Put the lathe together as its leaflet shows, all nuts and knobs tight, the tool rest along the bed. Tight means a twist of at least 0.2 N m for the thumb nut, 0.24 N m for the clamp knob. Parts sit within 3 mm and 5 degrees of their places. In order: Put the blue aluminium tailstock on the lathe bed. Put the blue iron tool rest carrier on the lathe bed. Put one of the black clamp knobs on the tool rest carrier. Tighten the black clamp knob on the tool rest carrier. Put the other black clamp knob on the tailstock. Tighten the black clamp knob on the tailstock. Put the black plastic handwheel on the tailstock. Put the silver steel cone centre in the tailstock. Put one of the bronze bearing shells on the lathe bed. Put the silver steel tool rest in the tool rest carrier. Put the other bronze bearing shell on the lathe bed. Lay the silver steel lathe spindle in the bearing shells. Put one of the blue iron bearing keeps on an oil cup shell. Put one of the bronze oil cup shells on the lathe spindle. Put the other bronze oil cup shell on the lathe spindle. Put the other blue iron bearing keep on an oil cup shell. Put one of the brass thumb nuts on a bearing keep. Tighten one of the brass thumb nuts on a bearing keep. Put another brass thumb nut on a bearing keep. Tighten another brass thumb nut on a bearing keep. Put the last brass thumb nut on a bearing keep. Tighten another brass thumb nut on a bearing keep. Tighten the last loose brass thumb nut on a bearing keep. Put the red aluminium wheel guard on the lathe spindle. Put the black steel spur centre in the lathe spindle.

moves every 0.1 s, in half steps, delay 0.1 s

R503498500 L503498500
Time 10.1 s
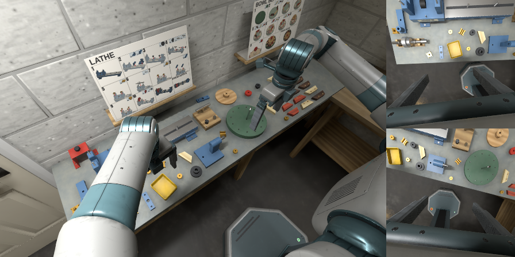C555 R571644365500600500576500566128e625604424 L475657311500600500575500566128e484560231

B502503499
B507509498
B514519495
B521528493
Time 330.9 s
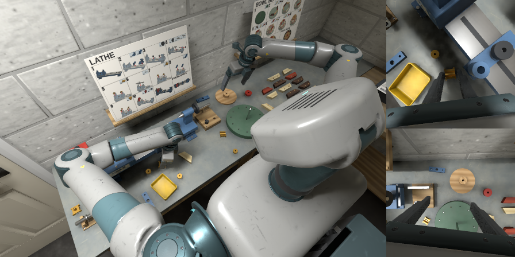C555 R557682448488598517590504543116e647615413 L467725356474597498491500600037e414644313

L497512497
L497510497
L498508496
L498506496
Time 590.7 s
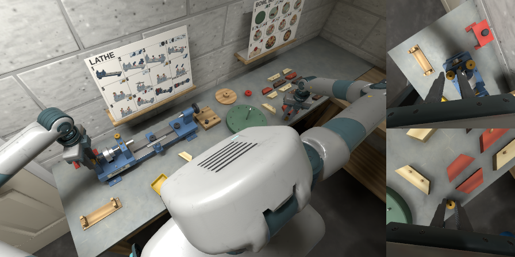C555 R641728431499600500597501474023e655614360 L405683336500600500469500595034e365619261

L500500497500468500500
hold
L498500496500496500500
L498498496500500500465
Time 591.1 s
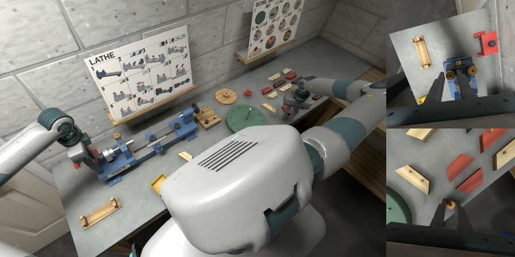C555 R641728431499600500597501474023e655614360 L405683336500600500450500587034e365619261

hold
L500498497
hold
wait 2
L500498497500544500500
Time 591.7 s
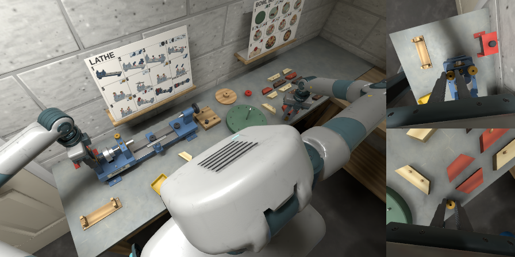C555 R641728431499600500597501474023e655614360 L405683336500600500450501587024e365619261

L500498497500590500500
L500498497501626498500
L500498497501638498500e500492503
L500498497501640498500
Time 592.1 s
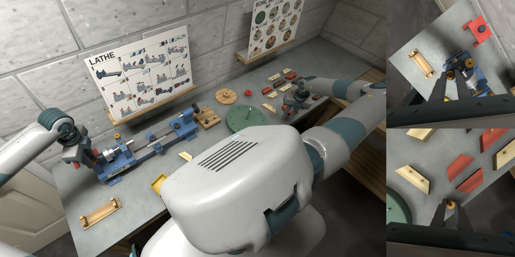C555 R641728431499600500597501474023e655614360 L405683336500600500496500600024e365619261

L500496497500642500500
L500498497500642500500
L500498497501642498500
L500498497501642498500e502494504
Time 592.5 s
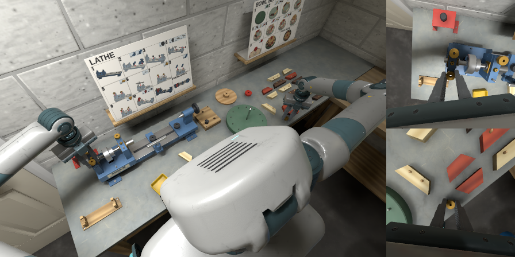C555 R641728431499600500597501474023e655614360 L405683336500600499569500572024e365618261

L500498497501642498500
L500498497501644498500
L500498497501644498500
L500498497501642498500
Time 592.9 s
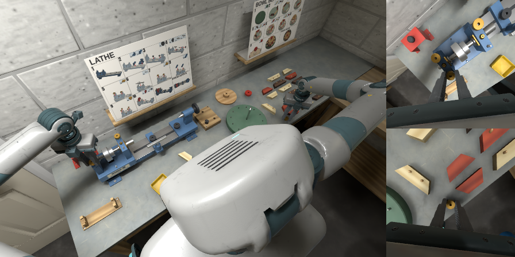C555 R641728431499600500597501474023e655613361 L405683336500600499600500499024e365617261

L501498498501642498500e500494503
L501498498501642498500
L501498498501642498500
L501498498501642498500
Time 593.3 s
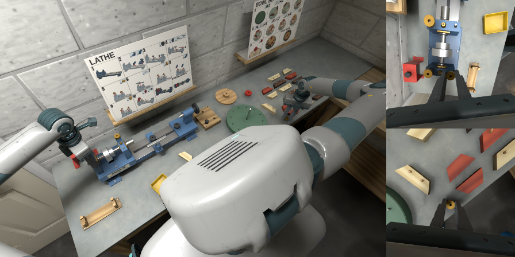C555 R641728431499600500597501474023e655613361 L405683336500600499569500427024e365617261

L501496498501642498500e500492503
L501496498501644498500
L501496498501644498500
L501496498501642498500
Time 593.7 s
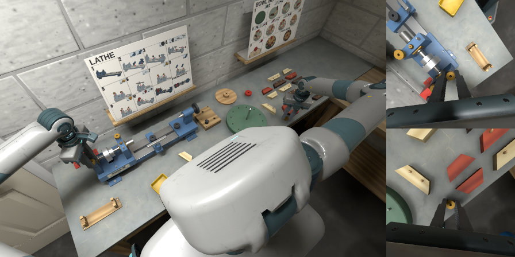C555 R641728431499600500597501474023e655614360 L405683336500600500494500400024e365616261

L501496498501642498500
L501496498501642498500e502494504
L501496498501642498500
L501496498501642498500
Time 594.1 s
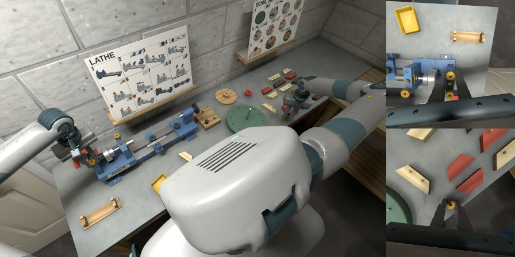C555 R641728431499600500597501474023e655614360 L405683336500600499424500435024e365616261

L500496497501636498500
L500496497501598498500
L500496497501554498500
hold
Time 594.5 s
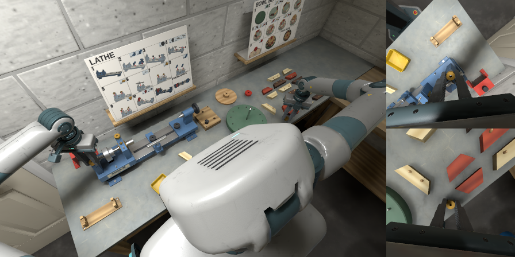C555 R641728431499600500597501474023e655613361 L405684336500600499400500499024e365615261

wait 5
L500494497
hold
hold
L500494497500500500515
L500494497500500500511
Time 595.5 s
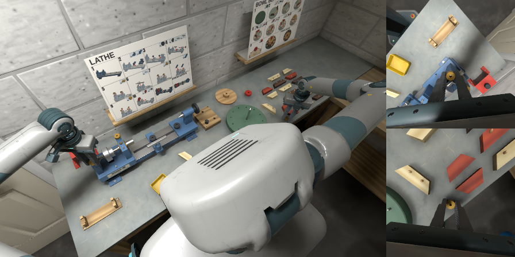C555 R641728431499600500597501474023e655613361 L405684336500600500400500503024e365616261

hold
hold
L500500497500476500500
L500500497500434500500e500498503
